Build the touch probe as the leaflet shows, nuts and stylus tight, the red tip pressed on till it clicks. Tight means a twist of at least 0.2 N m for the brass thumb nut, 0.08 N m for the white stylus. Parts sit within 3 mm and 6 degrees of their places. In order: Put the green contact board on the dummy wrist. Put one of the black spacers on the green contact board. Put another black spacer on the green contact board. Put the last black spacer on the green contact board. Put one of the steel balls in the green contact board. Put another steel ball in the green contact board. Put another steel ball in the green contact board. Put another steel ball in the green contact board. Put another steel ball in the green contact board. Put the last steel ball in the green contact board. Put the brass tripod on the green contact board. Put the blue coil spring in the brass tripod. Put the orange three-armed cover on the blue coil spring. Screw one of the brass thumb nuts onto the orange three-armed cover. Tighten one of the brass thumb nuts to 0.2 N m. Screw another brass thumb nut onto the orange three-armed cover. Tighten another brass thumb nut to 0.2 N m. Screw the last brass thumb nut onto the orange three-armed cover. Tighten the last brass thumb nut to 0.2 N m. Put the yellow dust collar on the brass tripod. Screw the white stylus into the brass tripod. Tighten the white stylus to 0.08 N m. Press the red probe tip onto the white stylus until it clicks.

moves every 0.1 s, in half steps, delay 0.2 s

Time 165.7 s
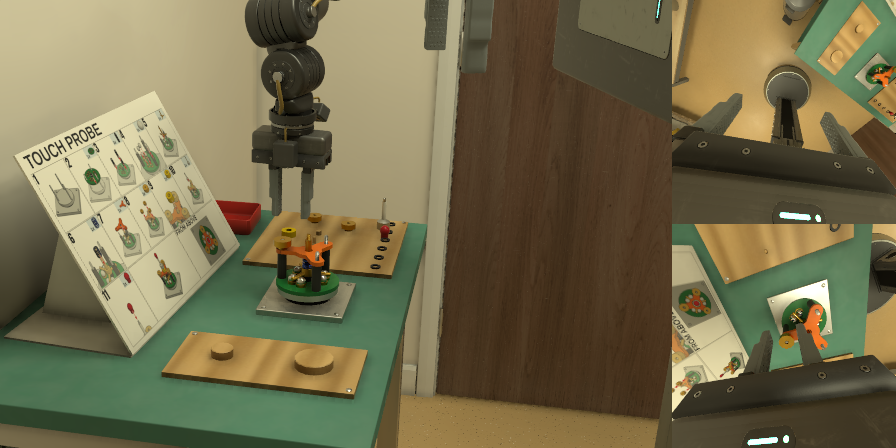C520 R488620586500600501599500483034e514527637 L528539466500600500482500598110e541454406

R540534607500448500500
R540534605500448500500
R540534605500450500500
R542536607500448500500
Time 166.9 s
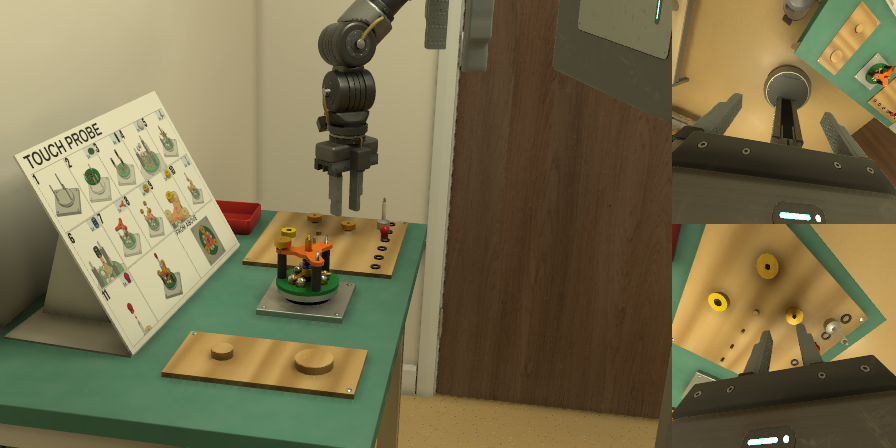C520 R509639643500600500571500571034e546523661 L528538466500600500482500598110e541454406

hold
R500498500500500500500
hold
hold
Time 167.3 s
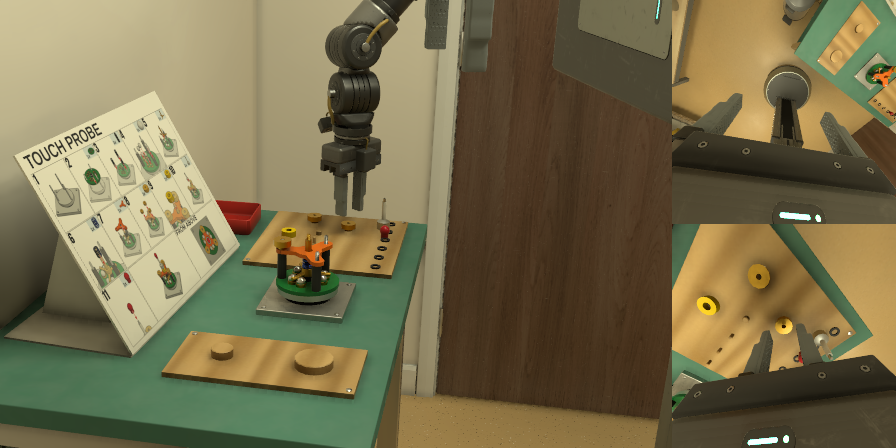C520 R510640645500600500568500573034e547523661 L528539466500600500482500598110e541454406

R500500500
hold
hold
R500518500500506500500
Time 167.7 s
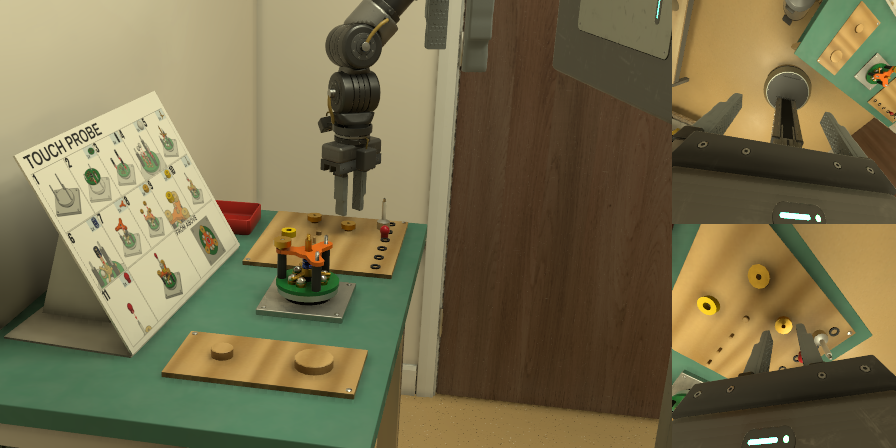C520 R510640645500600500568500573034e547523661 L528539466500600500482500598110e541454406

R500536500500512500500
R502540500
R502530500e481510490
R500516500e487504493
R498506500
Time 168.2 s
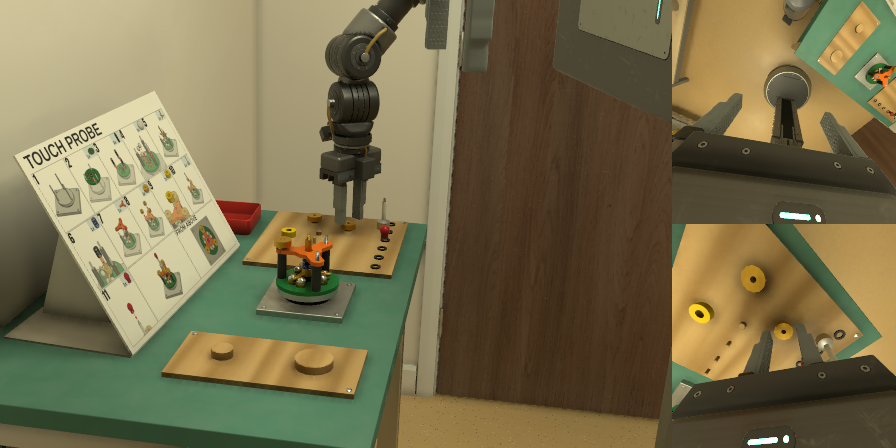C520 R510646645500600500572500569034e544526659 L528539466500600500482500598110e541454406

hold
hold
R502500500500500500485
R500500500
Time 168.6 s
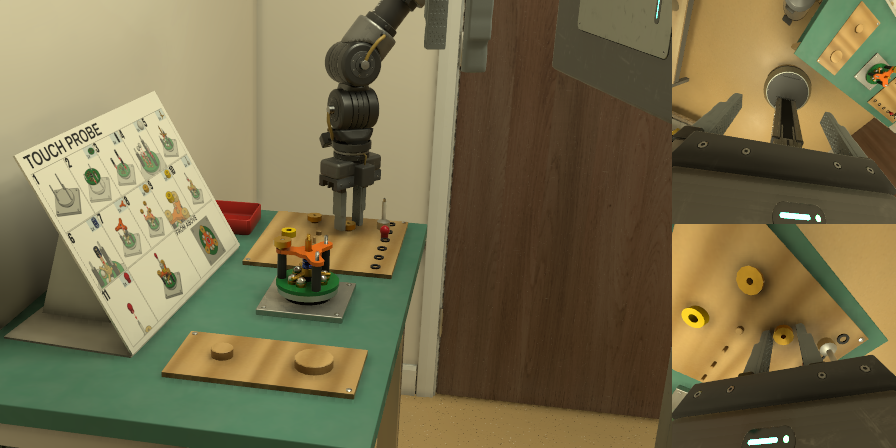C520 R510647645500600500572500569034e543527659 L528539466500600500482500598110e541454406

hold
hold
hold
hold
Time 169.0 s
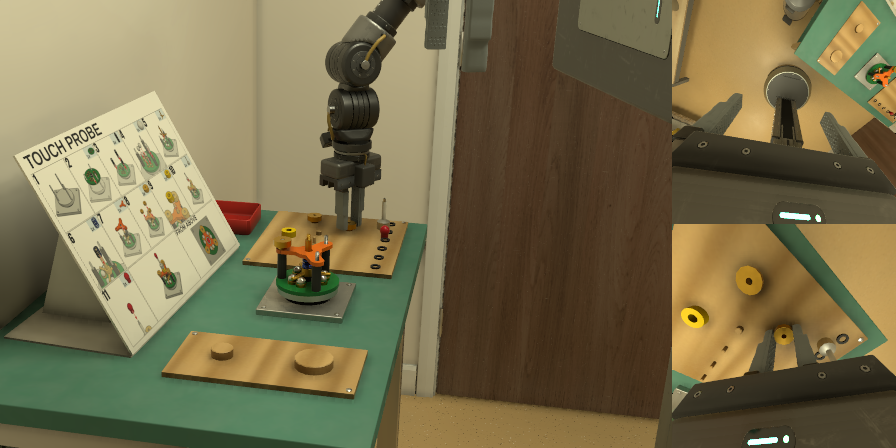C520 R510647645500600500572500569025e543527659 L528539466500600500482500598110e541454406

R502500500500500500492
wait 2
R499476494500496500500
R496454482500486500500
R492444457500456500500
R490454431500424500500
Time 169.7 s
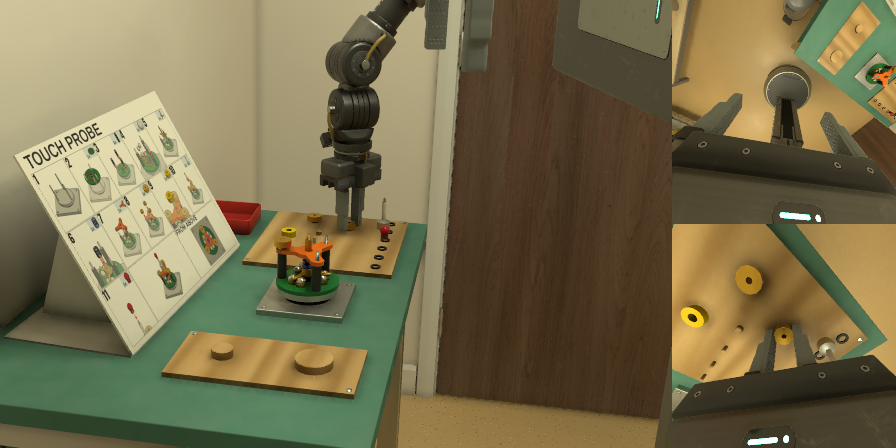C520 R510645645500600500571500571024e545524660 L528539466500600500482500598110e541454406

R484460413500402500500
R484464407500396500500
R484466407500398500500
R484466407500398500500e447498471
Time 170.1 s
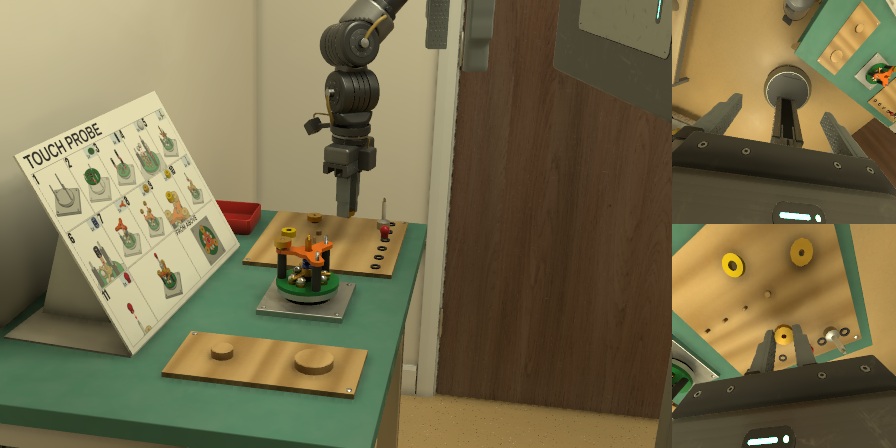C520 R508636632500600500528500596024e542523659 L528538466500600500482500598110e541454406

R484466409500398500500
R486464409500396500500
R486466407500398500500
R484464407500398500500
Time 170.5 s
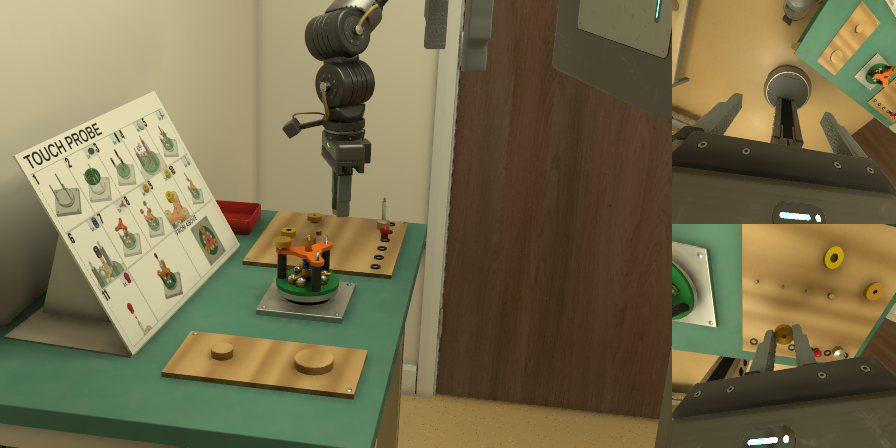C520 R505629614500600500461500592024e532522653 L528538466500600500482500598110e541454406

R486466407502398500500e429492446
R486466407500398500500e428486440
R486466407500398500500
R484464407500396498500
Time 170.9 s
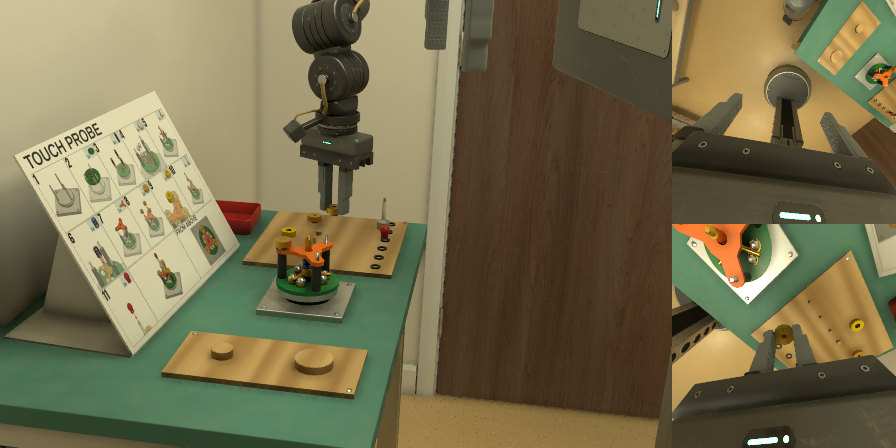C520 R502623596499600500411500547024e519521643 L528539466500600500482500598110e541454406

R486466409502396500500
R484464407500396500500
R486466407500398500500
R486472413500404498500e447480420
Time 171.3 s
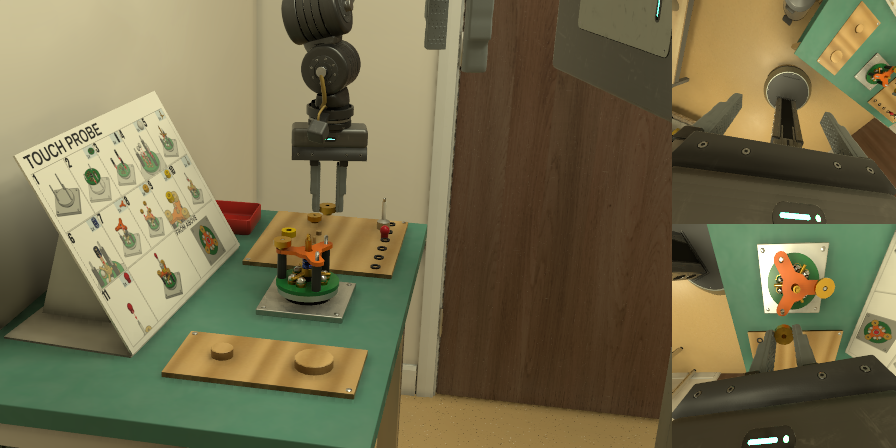C520 R499616579500600500402500480024e507519630 L528539466500600500482500598110e541454406

R490498433500426500500e460494431
R492526457500452500500
R498542480500478500500
R499538494
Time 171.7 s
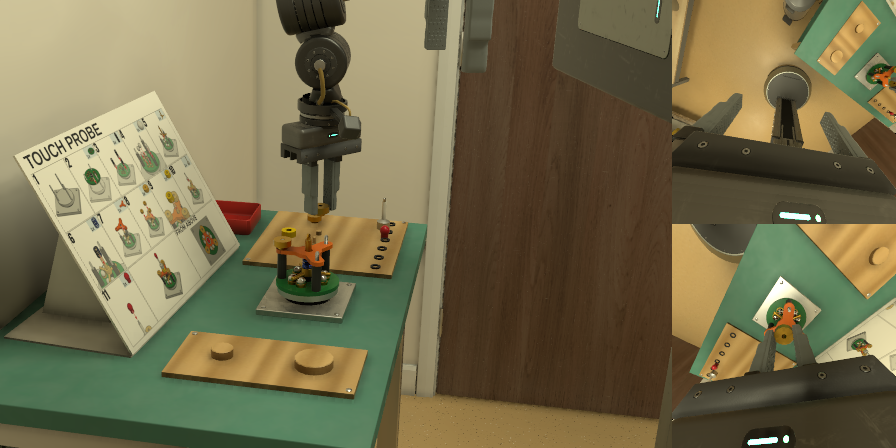C520 R497613563500600500429500430024e499518617 L528539466500600500482500598110e541454406

R500524500
R500510502500500500500
hold
hold
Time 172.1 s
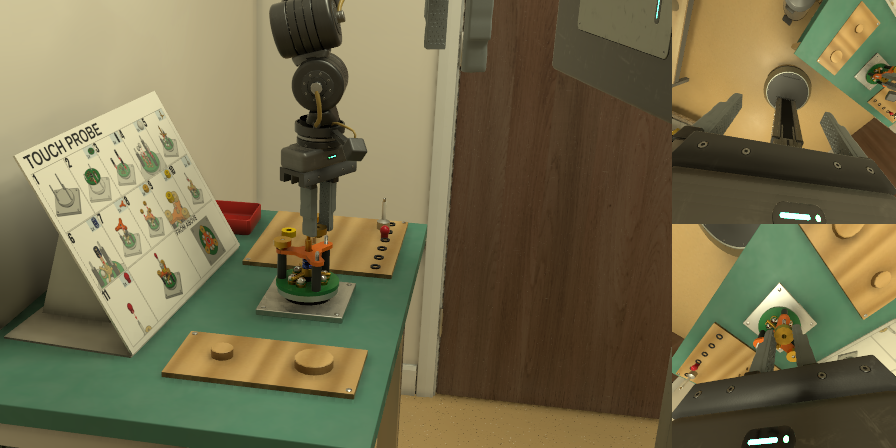C520 R496619562500600500433500425024e498522615 L528538466500600500482500598110e541454406

hold
R500510500
R500520500
R500526500
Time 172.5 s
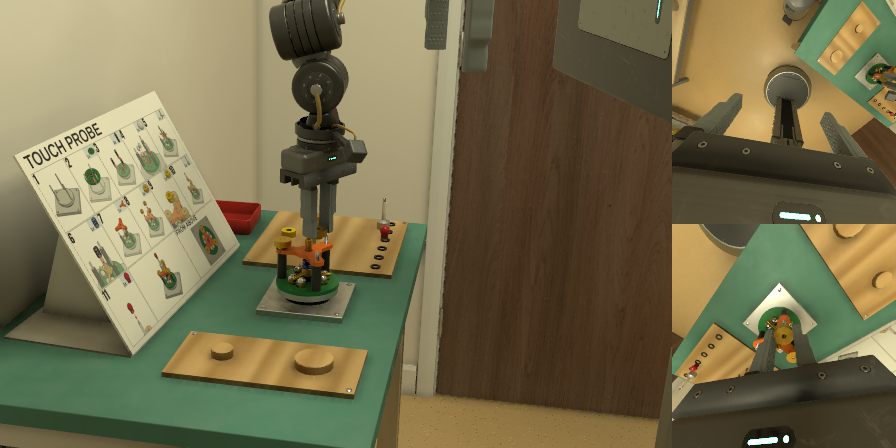C520 R496619562500600501433501425024e498522615 L528539466500600500482500598110e541454406

R500524500
R500520500
R502518500
R502516498
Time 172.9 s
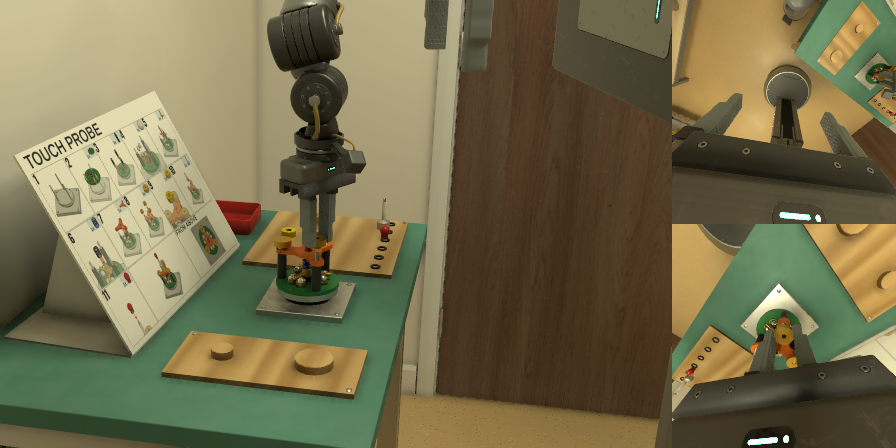C520 R496624562501600501433501425024e498525614 L528539466500600500482500598110e541454406

R500514500
R500508500
hold
hold
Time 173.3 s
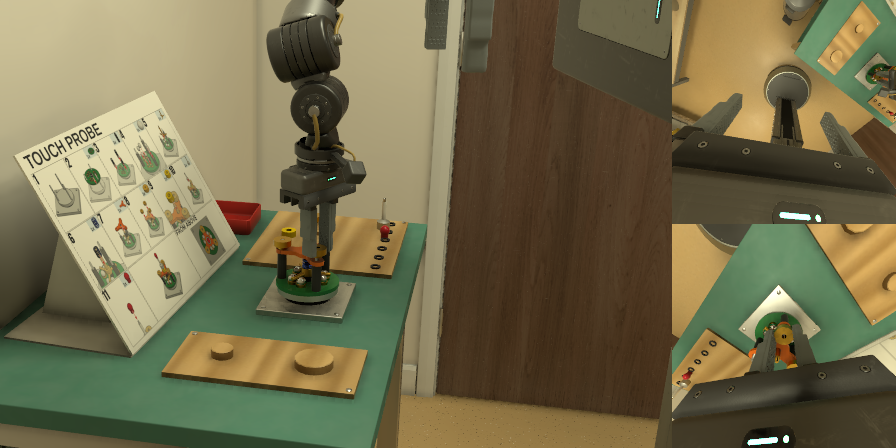C520 R496627562500600500433501425024e499527614 L528539466500600500482500598110e541454406

R500502500500498500490
hold
R500502500500514500500
R500502500500540500500
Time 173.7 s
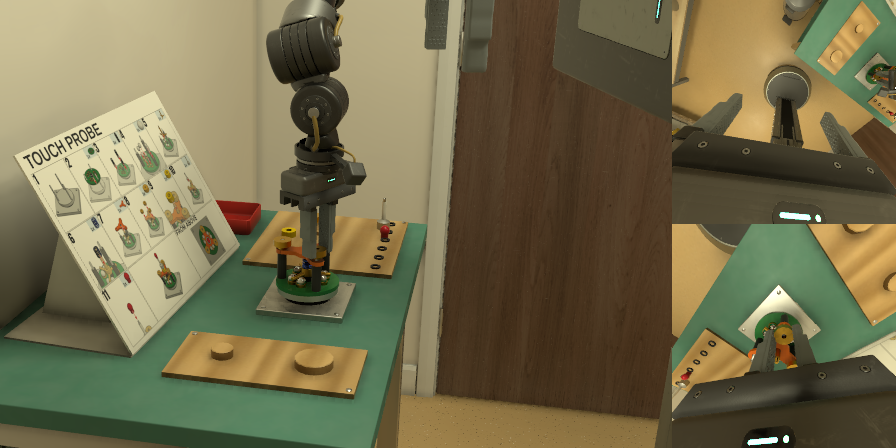C520 R496627562500600501434501425024e499527614 L528539466500600500482500598110e541454406

R500502500500572500500
R500502500500600500500
R500502500500620500500e504510504
R500502500500626500500
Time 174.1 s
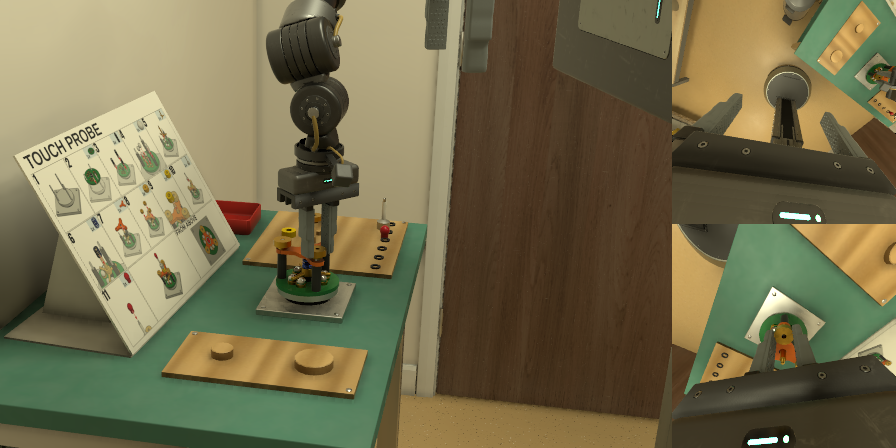C520 R496627562500600500410501457024e499529615 L528539466500600500482500598110e541454406

R500502500500628500500
R500502500500628500500
R500502500500628500500
R500502500500628500500
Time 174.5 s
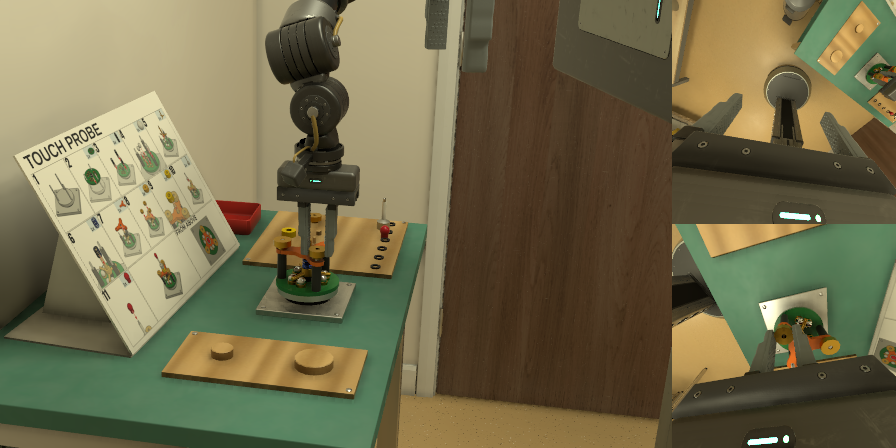C520 R497627562500600500407500538024e500531616 L528539466500600500482500598110e541454406

R500502500500630500500
R500502500500630500500e504510504
R500502500500628500500
R500502500500628500500
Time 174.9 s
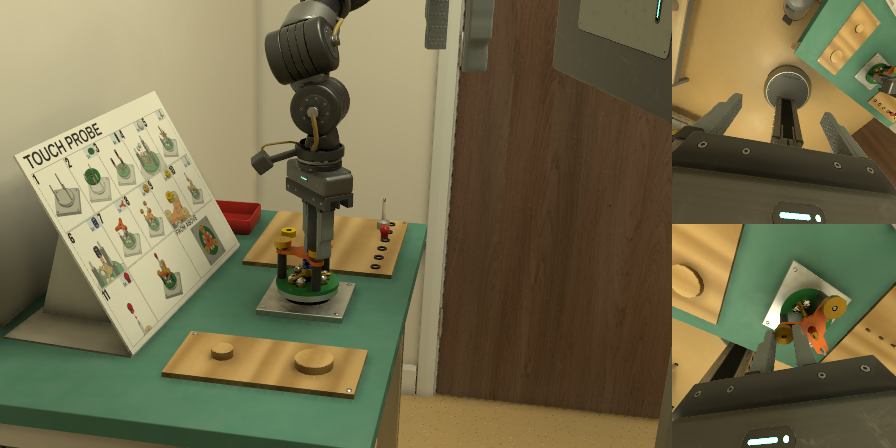C520 R497627562500600500466500594024e502534617 L528539466500600500482500598110e541454406

R500502500500628500500e500500498
R500502500500628500500e495492494
R500502500500630498500
R500502500500628498500
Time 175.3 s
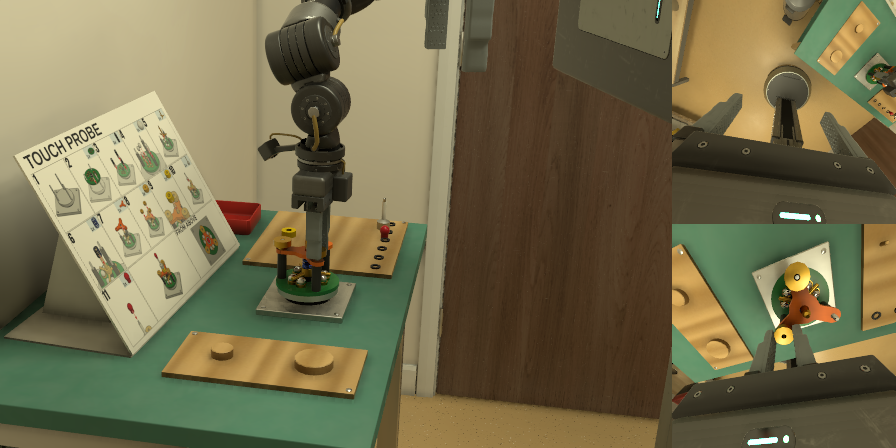C520 R497627562499600500547501588024e502534617 L528538466500600500482500598110e541454406

R500502500500628500500e502506502
R500502500500628500500e496494496
R500502500500628500500
R500502500500626500500
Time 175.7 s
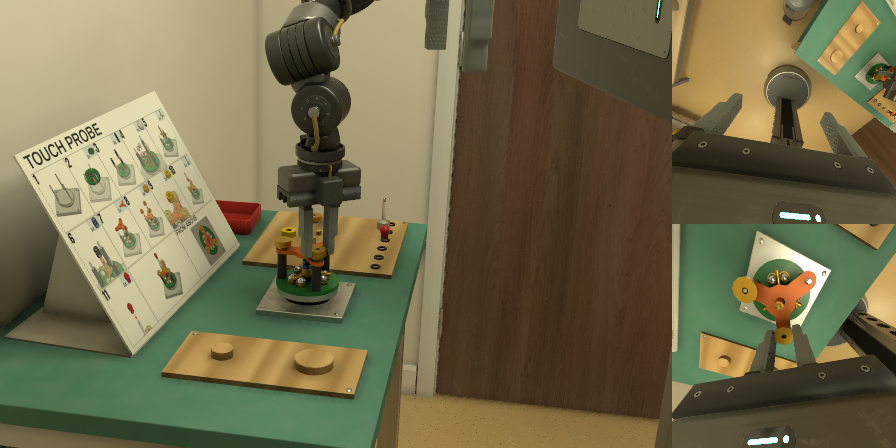C520 R496627562499600500597501522024e502534617 L528539466500600500482500598110e541454406

R500502500500626500500e500500500
R500502500500626500500e496490496
R500502500500626500500
R500502500500630500500
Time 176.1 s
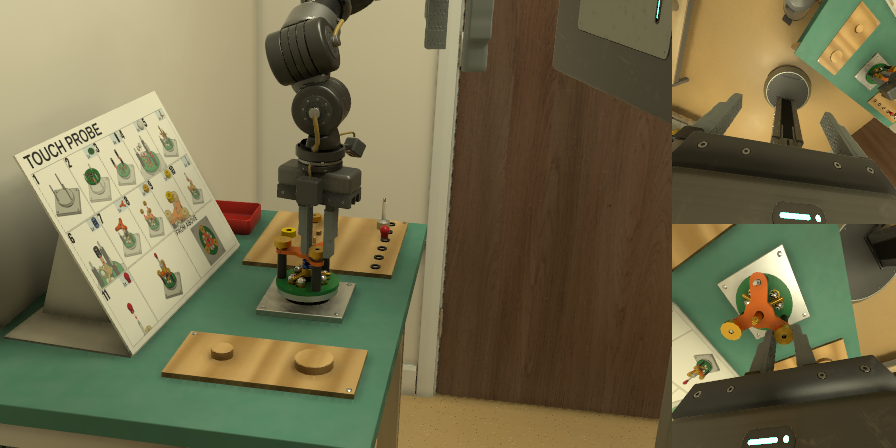C520 R496627562499600500582501443024e502534617 L528538466500600500482500598110e541454406

R500502500500612500500e504512504
R500502500498580500500
R500502500500544500500
hold
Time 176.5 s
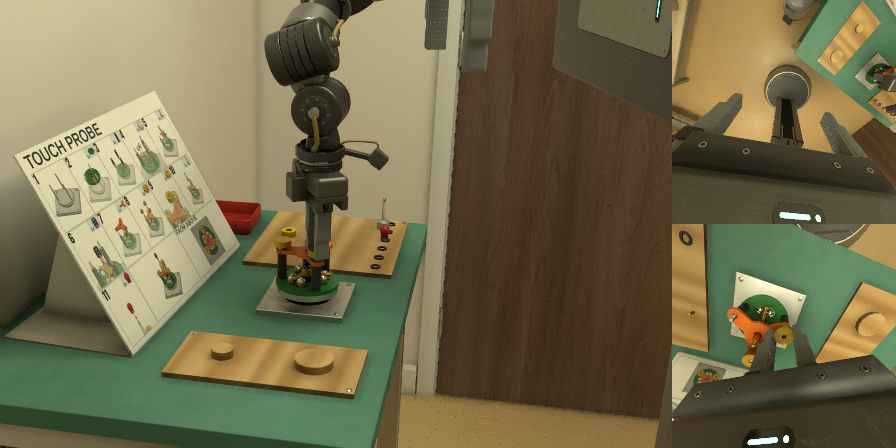C520 R496627562500600501524501403024e502535617 L528539466500600500482500598110e541454406

hold
R500502500500500500500
hold
R500500500
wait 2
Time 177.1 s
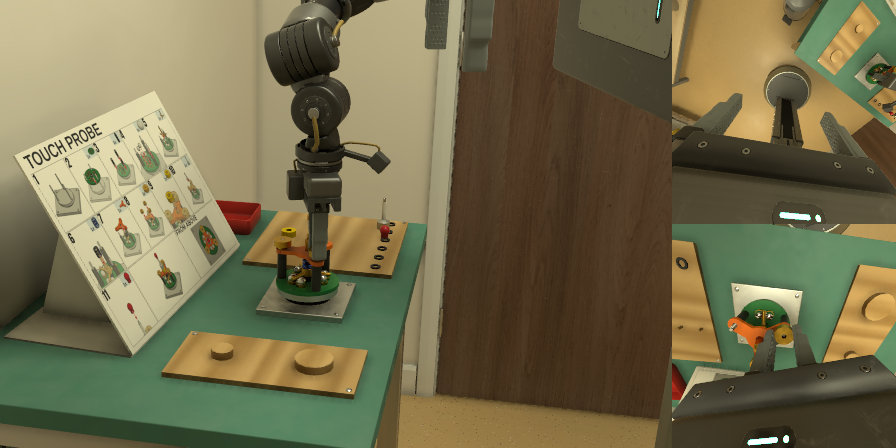C520 R496627562500600501516501401024e502535617 L528539466500600500482500598110e541454406

hold
R500500500500500500510
R500500500500500500508
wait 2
R500500500500498500500
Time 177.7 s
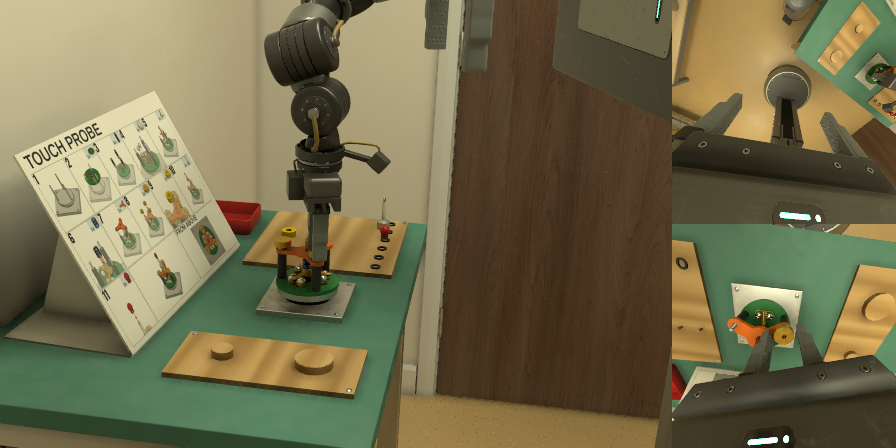C520 R496627562500600501516501401032e502535617 L528539466500600500482500598110e541454406

R500500500500478500500
R500502500500452500500
R500500500500418500500
R500500500500392500500
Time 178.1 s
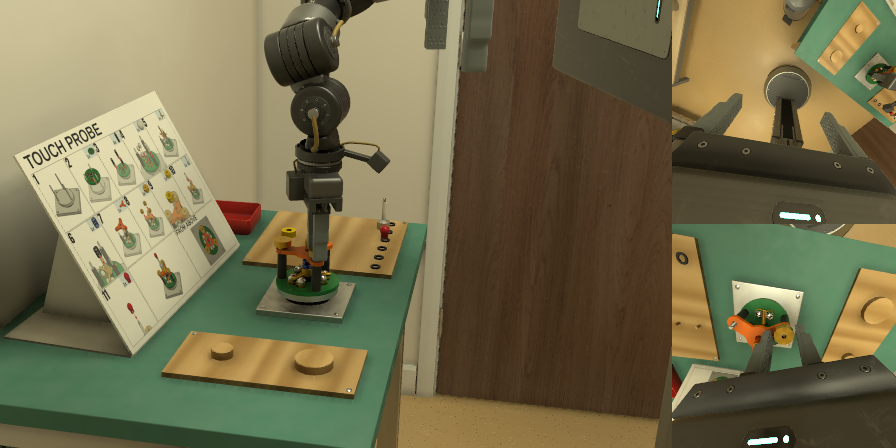C520 R496628562500600501529501404032e502535617 L528539466500600500482500598110e541454406

R500498498500376500500e494484497
R502500498500372500500
R502500500500370500500
R500500500500370500500e494484499
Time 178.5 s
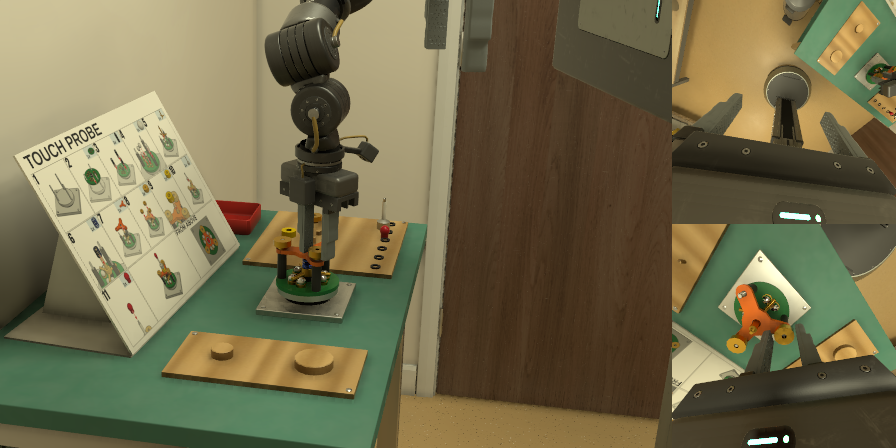C520 R496628562499600500587501451032e501533616 L528538466500600500482500598110e541454406

R500498500500370500500
R500498500500370500500
R502500500500370500500
R500500500500370500500e494484497
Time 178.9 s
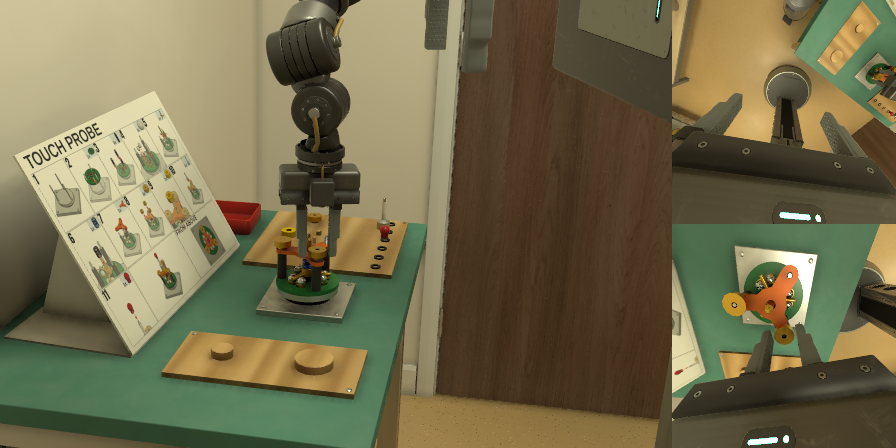C520 R496627562500600500594500533032e500531616 L528539466500600500482500598110e541454406

R500498500500372500500
R500498500500370500500
R502500500500370500500e493484495
R500500498498368500500
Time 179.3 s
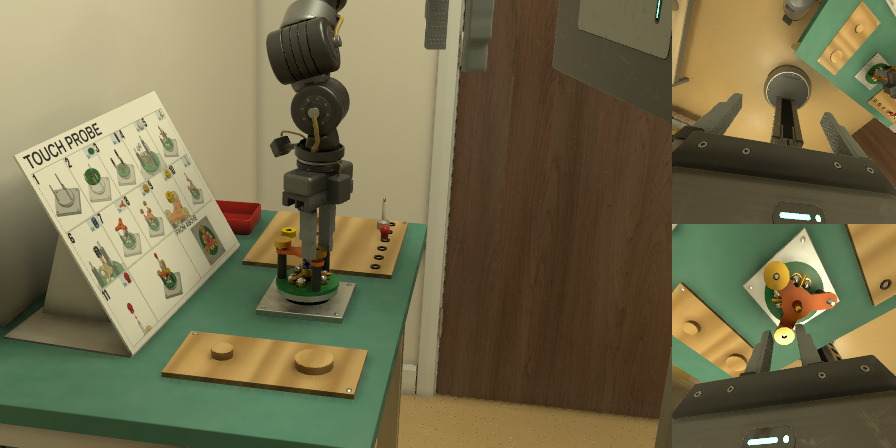C520 R497627562500600500537500593032e499528615 L528539466500600500482500598110e541454406

R500500500500370500500
R500500500500372500500
R500500500500370500500e493484493
R500500500500370500500
